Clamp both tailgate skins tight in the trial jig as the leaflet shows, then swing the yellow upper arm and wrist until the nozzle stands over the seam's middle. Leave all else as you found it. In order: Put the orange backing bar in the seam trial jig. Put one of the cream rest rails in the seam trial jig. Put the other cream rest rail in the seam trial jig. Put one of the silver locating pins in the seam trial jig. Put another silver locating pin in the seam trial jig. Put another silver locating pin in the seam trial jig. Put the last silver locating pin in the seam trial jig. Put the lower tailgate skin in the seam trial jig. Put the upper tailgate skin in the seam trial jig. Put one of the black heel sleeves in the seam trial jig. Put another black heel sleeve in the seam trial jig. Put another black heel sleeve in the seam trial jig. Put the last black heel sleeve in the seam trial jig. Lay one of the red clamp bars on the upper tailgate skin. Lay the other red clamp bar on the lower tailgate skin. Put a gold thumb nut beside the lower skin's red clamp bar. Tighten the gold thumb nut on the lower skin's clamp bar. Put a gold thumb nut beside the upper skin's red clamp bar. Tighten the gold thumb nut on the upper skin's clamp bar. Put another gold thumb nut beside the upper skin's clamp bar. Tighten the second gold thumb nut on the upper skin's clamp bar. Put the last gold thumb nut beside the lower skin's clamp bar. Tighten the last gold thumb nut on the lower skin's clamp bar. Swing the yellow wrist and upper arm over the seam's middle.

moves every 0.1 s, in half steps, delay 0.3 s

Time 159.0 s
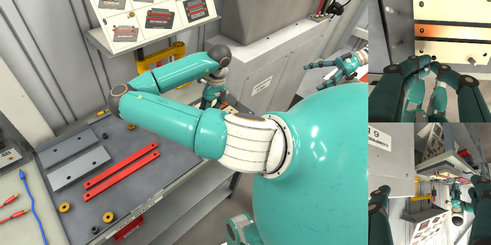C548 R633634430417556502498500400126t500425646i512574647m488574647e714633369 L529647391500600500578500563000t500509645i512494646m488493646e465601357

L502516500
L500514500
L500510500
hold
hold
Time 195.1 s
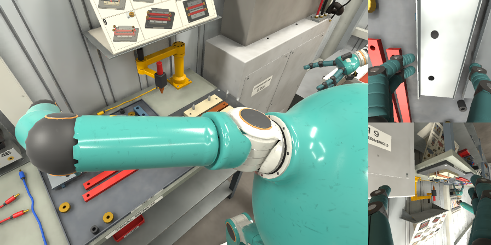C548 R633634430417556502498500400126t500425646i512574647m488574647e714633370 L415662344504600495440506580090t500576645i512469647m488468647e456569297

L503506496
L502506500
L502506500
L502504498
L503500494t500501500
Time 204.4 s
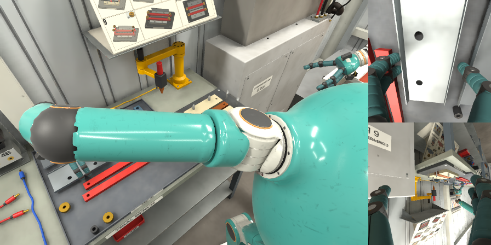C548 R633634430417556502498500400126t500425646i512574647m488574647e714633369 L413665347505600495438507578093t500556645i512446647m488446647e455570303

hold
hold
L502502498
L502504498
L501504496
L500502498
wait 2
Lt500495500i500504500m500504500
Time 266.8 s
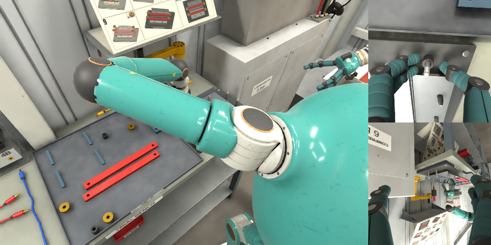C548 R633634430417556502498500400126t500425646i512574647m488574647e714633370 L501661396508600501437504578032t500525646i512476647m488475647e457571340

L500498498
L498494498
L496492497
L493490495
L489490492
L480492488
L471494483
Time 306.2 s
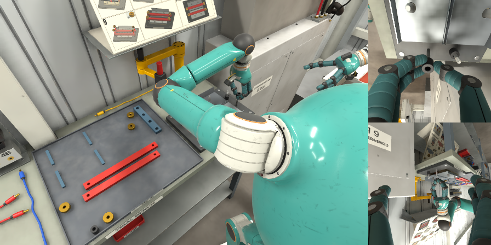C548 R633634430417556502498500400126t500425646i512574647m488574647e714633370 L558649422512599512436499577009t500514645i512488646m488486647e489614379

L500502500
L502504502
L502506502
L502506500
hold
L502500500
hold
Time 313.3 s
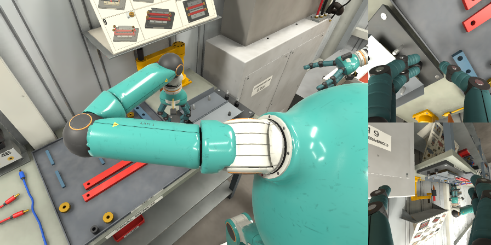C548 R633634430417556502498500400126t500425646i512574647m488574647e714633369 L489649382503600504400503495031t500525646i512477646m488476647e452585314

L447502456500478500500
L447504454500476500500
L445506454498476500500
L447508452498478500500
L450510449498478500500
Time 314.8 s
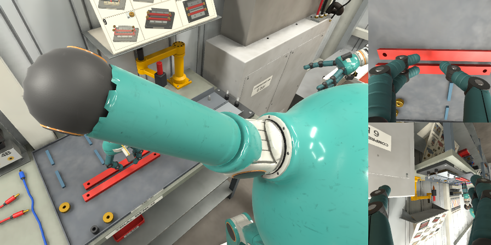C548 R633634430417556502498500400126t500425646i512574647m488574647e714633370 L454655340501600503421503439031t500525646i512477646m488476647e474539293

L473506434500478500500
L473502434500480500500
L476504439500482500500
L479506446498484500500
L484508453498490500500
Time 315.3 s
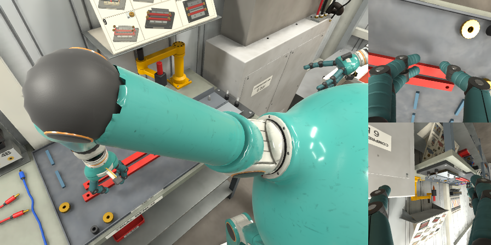C548 R633634430417556502498500400126t500425646i512574647m488574647e714633370 L445657320502600503436504423031t500525646i512477646m488476647e477538288

L489506458500494500500
L490506462500496500500
L490504464
L492506466
L494508466
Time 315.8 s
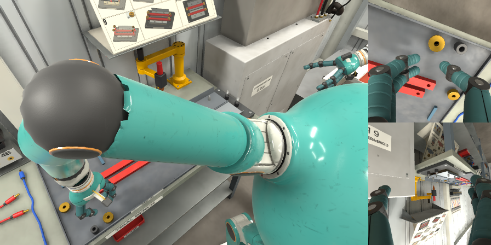C548 R633634430417556502498500400126t500425646i512574647m488574647e714633370 L441659308502600503443504418031t500525646i512477646m488476647e478539284

L494510466
L493510470
L494508479
L495506485
L497504491
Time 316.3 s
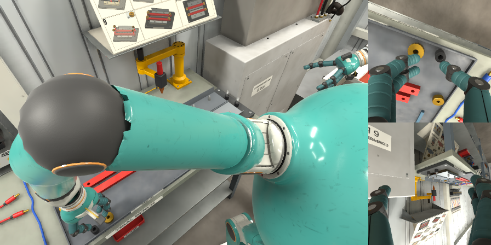C548 R633634430417556502498500400126t500425646i512574647m488574647e714633370 L439661298502600503444504417031t500525646i512477646m488476647e478541281

L499504496
L500504498
hold
hold
hold
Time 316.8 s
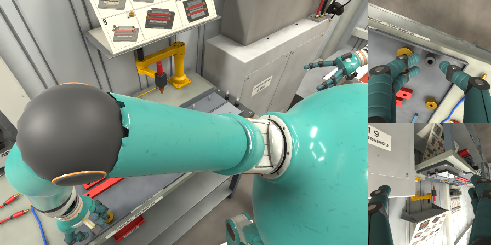C548 R633634430417556502498500400126t500425646i512574647m488574647e714633370 L439662295501600503444503417031t500525646i512477646m488476647e477542280

L502502498t500498499i500501500m500502499
Lt500494498i500503499m500505498
L502502498t500498500i500501500m500502500
L500502498t500496499i500503499m500503499
L501502496t500493498i500506499m500506499
Lt500500501i500500501m500500501
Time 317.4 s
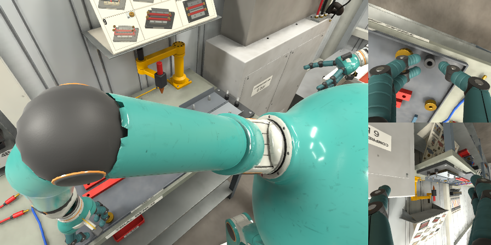C548 R633634430417556502498500400126t500425646i512574647m488574647e714633370 L439663295501600503444503417026t500522645i512478646m488479646e477542281

L500502500t500497500i500502500m500502500
L500506500t500503502i500498501m500498501
L500508500i500500501
L500506500
L500506500t500501500
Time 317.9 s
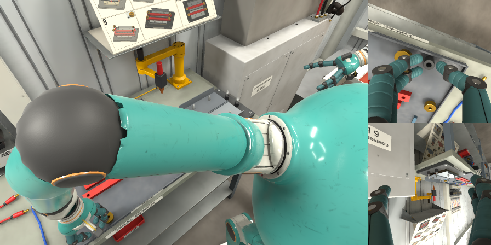C548 R633634430417556502498500400126t500425646i512574647m488574647e714633370 L439664295502600503444503417020t500518645i512481646m488481646e477542281

L500506498i500501500
L500506498
L500506500
hold
hold
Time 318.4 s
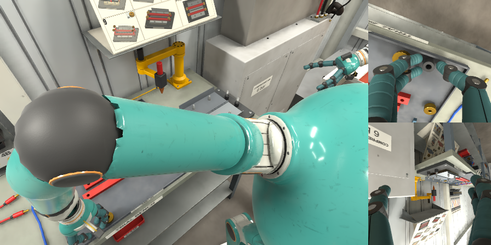C548 R633634430417556502498500400126t500425646i512574647m488574647e714633370 L439665295501600503444503417022t500519645i512481647m488481646e476543281

hold
Lt500496500i500506499m500505500
hold
L502502500t500496500
Lt500496500i500505500m500505500
Lt500501500m500501500
Lt500501500i500505500
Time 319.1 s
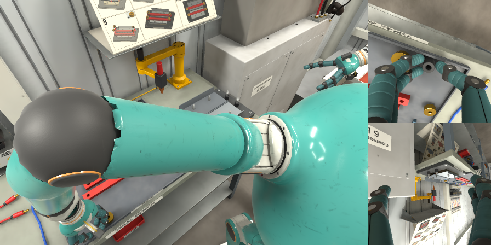C548 R633634430417556502498500400126t500425646i512574647m488574647e714633370 L439666295501600503444503417014t500516645i512485646m488484647e475543281

Li500506500m500499500
Lt500496499i500502499m500503499
Lt500491497i500505498m500506498
Lt500487495i500507496m500509497
L498500498t500489496i500509496m500509497
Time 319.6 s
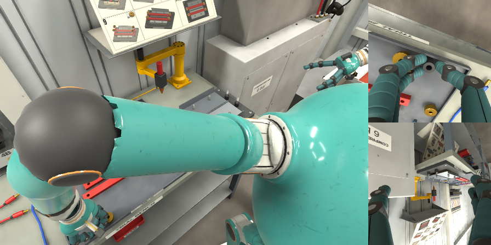C548 R633634430417556502498500400126t500425646i512574647m488574647e714633370 L439666295502600503444504417014t500517646i512488647m488485647e475543281

L498498498
L500496498m500510497
L500494500
L502492500
L500490500t500493497i500507498m500508497
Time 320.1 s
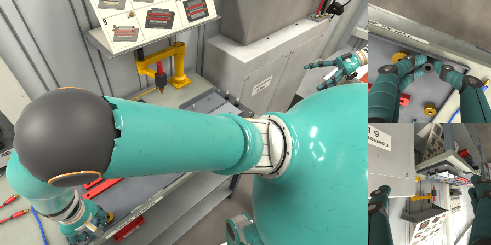C548 R633634430417556502498500400126t500425646i512574647m488574647e714633370 L439665295502600503444503417010t500514645i512488646m488486647e475543281

L500488502t500494498i500505498m500507497
L497486504
L499484504
L499484506i500504499m500506498
L500484510500502500500
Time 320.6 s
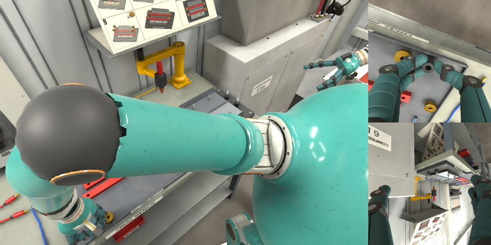C548 R633634430417556502498500400126t500425646i512574647m488574647e714633370 L439663295501600503444503417010t500515645i512489646m488486647e477542281

L501486518500506500500e507496497
L506488525500508500500
L506490534500510500500
L510492538500512500500
L511492542500514498500
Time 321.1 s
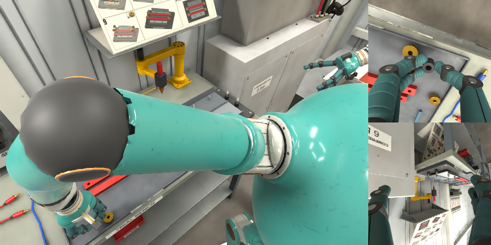C548 R633634430417556502498500400126t500425646i512574647m488574647e714633370 L440658300502600503440503420010t500515645i512489647m488486647e479540281

L509492544500514498500
L511494544500516500500
L514494547500516500500
L516494549500518500500
L519494552500522500500
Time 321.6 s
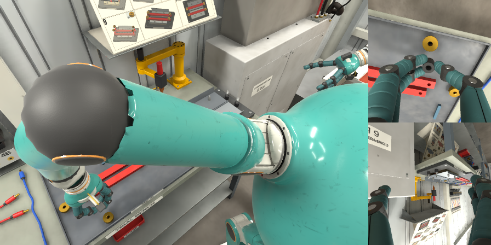C548 R633634430417556502498500400126t500425646i512574647m488574647e714633370 L442656312502600502430503429010t500515645i512489647m488486647e478538285

L521492556502526500500e493502507
L524490559502528500500e493504505
L528490564500528500500e490506510
L528492562500528500500
L526492561500528500500
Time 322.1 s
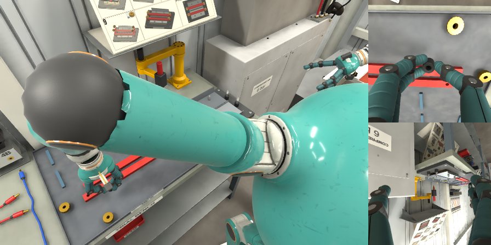C548 R633634430417556502498500400126t500425646i512574647m488574647e714633370 L447654326503600503417503445010t500515645i512489647m488486647e477538288

L528492562500530500500
L529494564500530500500
L529496564500528498500
L529496564502528498500
L528496562502528500500
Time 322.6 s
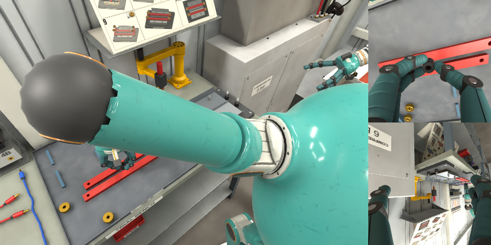C548 R633634430417556502498500400126t500425646i512574647m488574647e714633370 L456652345503600501404503472010t500515645i512489647m488486647e472541292

L530496552500528500500
L533494542500528500500
L537496535500528500500
L539498531500528500500
L540498529500528500500
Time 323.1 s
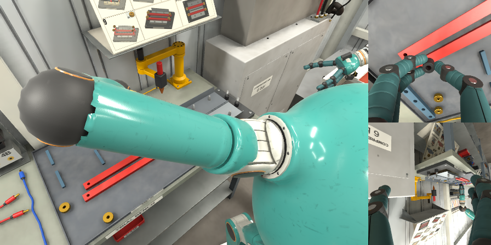C548 R633634430417556502498500400126t500425646i512574647m488574647e714633370 L463651358503600500400503496010t500515645i512489647m488486647e465550297

L538496529500526500500
L537496531500526500500
L537494531500528500500
L540494529500528498500
L540496527500528498500
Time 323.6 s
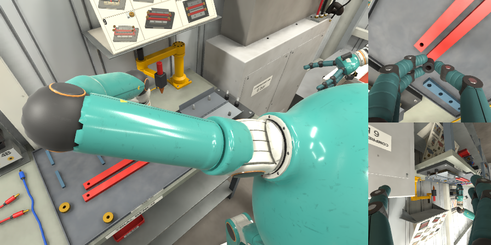C548 R633634430417556502498500400126t500425646i512574647m488574647e714633370 L474650367503600499403503524010t500515645i512489647m488486647e459559301

L538496525500528500500
L538496527502526500500
L538498527500526500500
L538498527500526500500e490556545
L540498525500524500500e494548546
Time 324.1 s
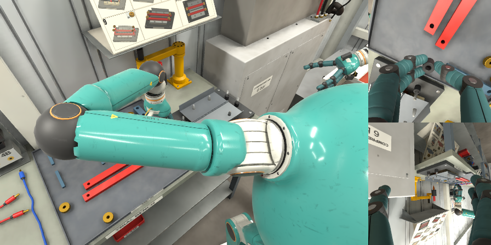C548 R633634430417556502498500400126t500425646i512574647m488574647e714633370 L484649374503600499412503547010t500515645i512489647m488486647e453575308

L541498521500520500500
L544502514500520500500
L545498512500518500500
L547500510500516500500
L545500510500516500500
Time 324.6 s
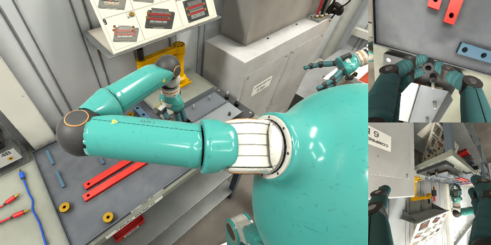C548 R633634430417556502498500400126t500425646i512574647m488574647e714633370 L495648380503600498424503565010t500515645i512489647m488486647e452588319

L541500507500516500500
L540500505500514500500
L532500504500512500500
L522502504500508500500
L514502502
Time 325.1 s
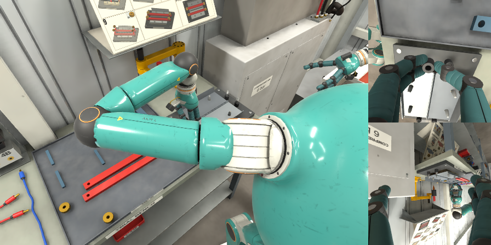C548 R633634430417556502498500400126t500425646i512574647m488574647e714633370 L507648383502600498434503575010t500515645i512489647m488486647e453596331

L510504500500502498500
L506504499
L502502500
hold
hold
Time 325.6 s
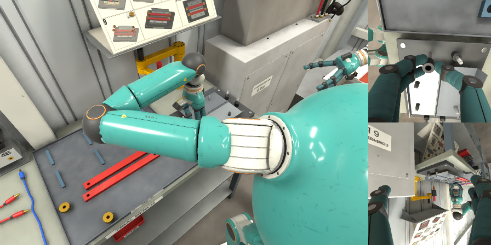C548 R633634430417556502498500400126t500425646i512574647m488574647e714633370 L511649383503600498438503578010t500515645i512489647m488486647e454599334

hold
hold
L500502500
L498504502
L498504502
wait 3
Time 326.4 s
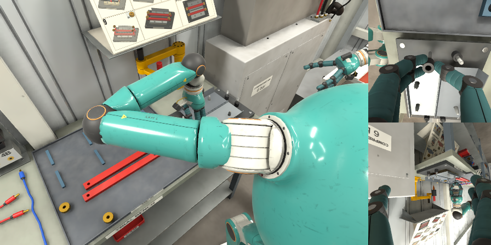C548 R633634430417556502498500400126t500425646i512574647m488574647e714633370 L511650384503600498438503578010t500515645i512489647m488486647e454599334

L500502500
L500506500
L500506500
L500506502
L500506502
L500506500
L500506500
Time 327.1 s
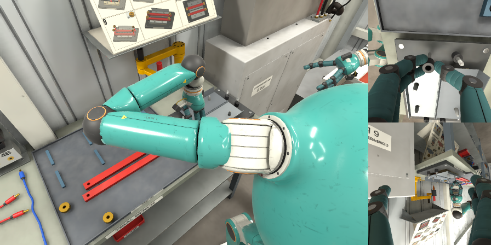C548 R633634430417556502498500400126t500425646i512574647m488574647e714633370 L510651384503600498438503578010t500515645i512489647m488486647e454600334

hold
L500504500
L500506500
hold
hold
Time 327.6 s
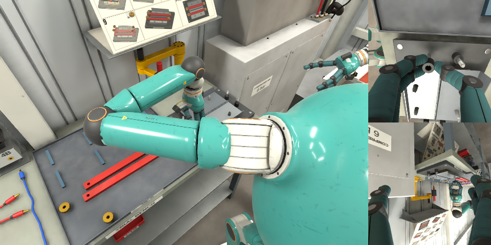C548 R633634430417556502498500400126t500425646i512574647m488574647e714633370 L510653384503600498438503578010t500515645i512489647m488486647e454601334

Lm500507497
hold
hold
L500506500
L500512500
L500516500
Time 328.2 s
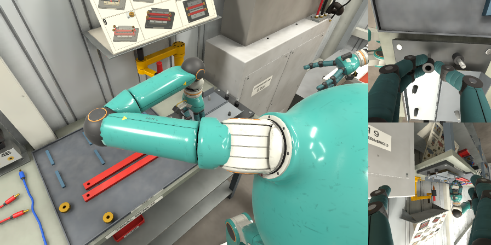C548 R633634430417556502498500400126t500425646i512574647m488574647e714633370 L510653384503600498438503578010t500515645i512489647m488486646e454601334

L500516500
L500514500
L500512500
L500514500
L500514500
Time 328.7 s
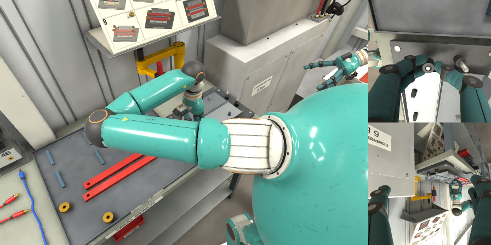C548 R633634430417556502498500400126t500425646i512574647m488574647e714633370 L510657384503600498438503578010t500515645i512489647m488486646e455603333

L500514500
L502514500
hold
hold
hold
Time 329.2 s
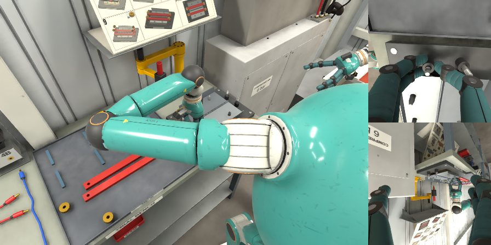C548 R633634430417556502498500400126t500425646i512574647m488574647e714633370 L511661384503600498438503578010t500515645i512489647m488486646e455605333

L500500502t500496499i500502499m500503499
Lt500499500i500501500m500501500
Lt500502500i500498500m500499500
Lt500503500i500497500m500497500
Lt500504500i500496500m500496500
Lt500508500i500490500m500492500
Li500488500
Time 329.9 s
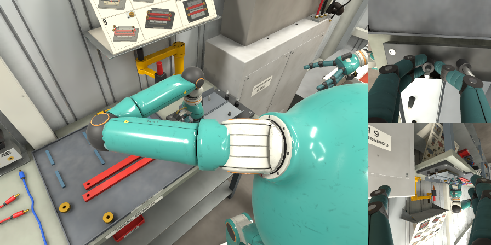C548 R633634430417556502498500400126t500425646i512574647m488574647e714633370 L511661384503600498438503578015t500517646i512486647m488484647e455605333

Li500491500
Li500496500
hold
Lm500499500
Li500501500
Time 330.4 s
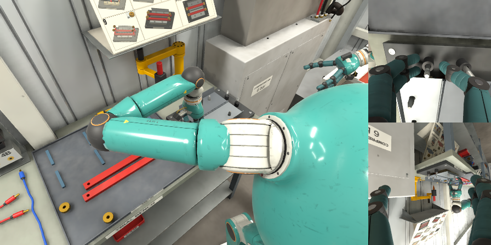C548 R633634430417556502498500400126t500425646i512574647m488574647e714633370 L511661384503600498438503578031t500525646i512476647m488476647e455605333

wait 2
L500498500
L500496498
L498494498
L498492498
L494490497
L487488494
L478490486
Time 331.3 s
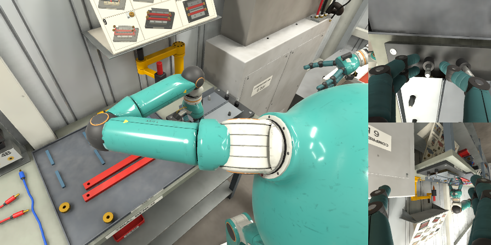C548 R633634430417556502498500400126t500425646i512574647m488574647e714633370 L510660384503600498438503578031t500525646i512476647m488476647e455604333

L471492481
L463494477
L457494476500500502500
L449498477
L443500480
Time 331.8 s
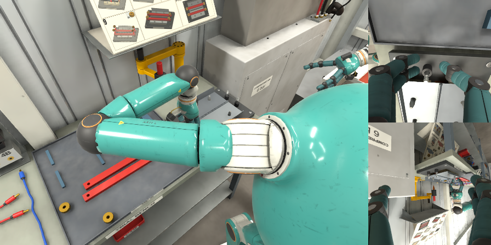C548 R633634430417556502498500400126t500425646i512574647m488574647e714633370 L504657380503600498438503578031t500525646i512476647m488476647e452598325

L438502481502500502500
L437504479
L437504479502498502500
L437502479504498503500
L437502479
